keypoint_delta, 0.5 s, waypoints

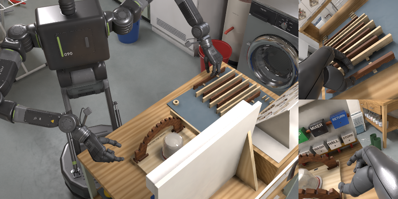R -141 1097 767, 80 57 18, 22 0 -98, 30, tips 15 16 124, 15 78 126, 7 44 74, -10 40 66, -21 39 60. L 286 1186 1313, 2 100 -3, -62 4 79, 16, tips 15 -31 125, 24 -62 126, 7 -62 125, -10 -40 66, -21 -39 60. Base. Camera 2107, -2 72 69, 100 2 0

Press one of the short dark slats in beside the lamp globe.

R500500500499500504501500496t500500500i500501500m500500499r500500500l500500500 L501500497497501504502500497t500500500i500500500m500500500r500501500l501500499 B500500500
